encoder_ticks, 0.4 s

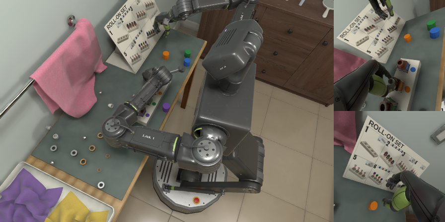R joints 58 105 -53 134 -113 69 -117, 351 -427 983, 0 1 -100, 91 -42 -1, 33, tips 15 23 124, 23 71 125, 6 71 125, -10 41 66, -21 39 60. L joints 79 -1 -92 111 45 -75 66, 317 -176 887, 0 0 -100, -65 76 0, 6, tips 15 -33 125, 15 -63 125, 6 -45 63, -10 -42 56, -22 -42 51. Torso joints 380. Base. Camera 141 491 1836, 7 -49 -87, -97 -25 6
2707,3244,1442,3572,767,2835,715,33,15,23,124,23,71,125,6,71,125,-10,41,66,-21,39,60,2942,2040,999,3312,2561,1190,2797,6,15,-33,125,15,-63,125,6,-45,63,-10,-42,56,-22,-42,51,380,0,0,2048

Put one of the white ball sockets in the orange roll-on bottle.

2707,3244,1442,3572,767,2836,715,33,15,23,124,24,70,125,6,71,126,-10,41,65,-21,39,59,2942,2040,998,3312,2561,1190,2797,9,15,-30,125,15,-66,125,6,-45,63,-10,-41,56,-21,-42,51,380,0,0,2048
